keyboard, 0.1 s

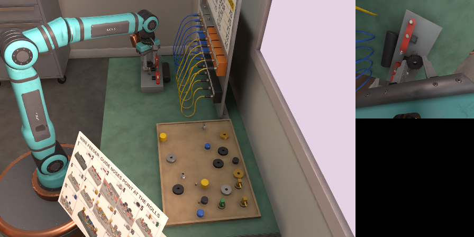R -126 908 1287, 0 100 0, -76 0 -65, 39. Base. Camera 1018, 1 71 70, 100 -2 0

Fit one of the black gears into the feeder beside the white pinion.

> f4 x10
